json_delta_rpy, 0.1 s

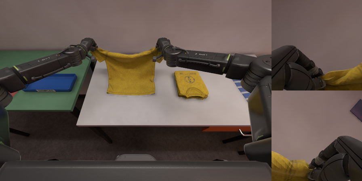R 714 -132 1074, 64 9 -76, 76 10 65, 0, tips 12 32 104, 19 43 106, 4 44 108, -11 39 103, -23 40 92. L 718 247 1071, 64 -11 -76, -75 13 -64, 0, tips 13 -33 104, 19 -42 106, 3 -40 105, -10 -39 102, -23 -40 92. Base. Head 0 54. Camera 128 1 1451, 58 0 -82, 0 -100 0

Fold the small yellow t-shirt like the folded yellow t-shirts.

{"right": {"position": {"x": -2.1, "y": -1.0, "z": -0.1}}, "left": {"position": {"x": -2.1, "y": -0.8, "z": 0.1}}, "base": {"forward": 1.9, "left": 0.8, "turn_left": 0.0}}
